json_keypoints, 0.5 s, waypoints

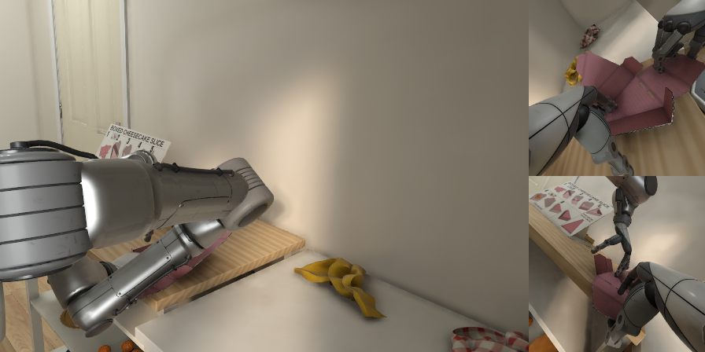R 502 65 0, 49 6 -87, 86 11 50, 29, tips 14 18 125, 17 81 124, 7 47 80, -11 43 71. L 662 146 25, -1 14 -99, -15 98 14, 104, tips 9 10 133, 25 -110 136, 7 -110 135, -12 -113 131. Base. Camera -103 -596 527, 84 48 -27, 51 -86 6
{"right": {"points": [443.1, 57.8, 104.5, 481.2, 61.9, -11.9, 523.7, 67.1, 12.6], "thumb": [14.2, 18.3, 124.6], "index": [16.7, 80.7, 123.9], "middle": [6.5, 47.0, 80.2], "ring": [-10.6, 43.4, 71.3]}, "left": {"points": [663.3, 128.9, 144.1, 652.9, 206.3, 33.9, 670.9, 85.1, 16.6], "thumb": [8.8, 9.9, 132.9], "index": [24.8, -110.4, 135.5], "middle": [7.0, -110.2, 134.7], "ring": [-11.7, -112.7, 131.1]}, "base": [0.0, 0.0, 0.000]}

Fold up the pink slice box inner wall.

{"right": {"points": [472.7, 61.9, 165.5, 503.5, 65.6, 47.1, 547.1, 70.9, 68.7], "thumb": [14.3, 19.1, 121.8], "index": [15.9, 82.1, 123.1], "middle": [6.5, 46.4, 80.4], "ring": [-10.7, 43.5, 72.1]}, "left": {"points": [663.7, 128.9, 136.8, 651.7, 208.7, 29.2, 669.1, 90.6, 8.0], "thumb": [9.2, 10.1, 132.9], "index": [24.4, -112.6, 135.3], "middle": [6.7, -104.4, 136.8], "ring": [-11.7, -112.9, 131.0]}}
